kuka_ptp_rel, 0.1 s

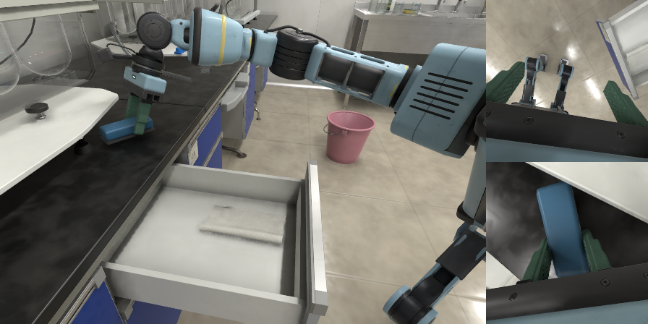R joints -27 113 72 46 107 -78 -30, 608 -677 829, 41 7 -91, 13 -99 -2, 42. L joints 159 -2 -68 74 115 -115 88, 428 -59 1026, 0 0 -100, 0 -100 0, 110. Torso joints 186. Camera 727 -68 1111, -48 -68 -55, -82 57 2

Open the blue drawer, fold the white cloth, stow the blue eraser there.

R: PTP_REL {A1 2.29, A2 -2.25, A3 -0.18, A4 5.07, A5 -1.80, A6 -0.94, A7 3.08}
R: GRIP(32.0)
L: PTP_REL {A1 -0.04, A2 0.06, A3 0.00, A4 0.02, A5 -0.01, A6 0.00, A7 -0.04}
